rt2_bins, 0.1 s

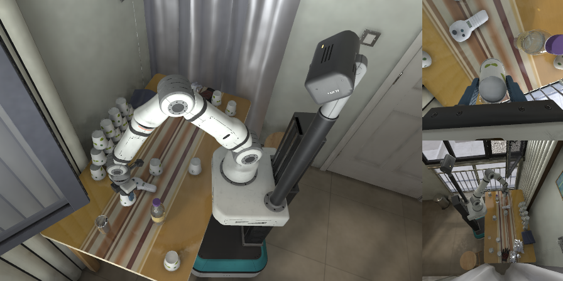R 531 96 204, 0 1 -100, -76 65 1, 51. Base. Camera 281 649 1297, -8 -61 -79, -100 1 9

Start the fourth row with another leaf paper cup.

0 132 117 133 129 129 131 140 128 128 128
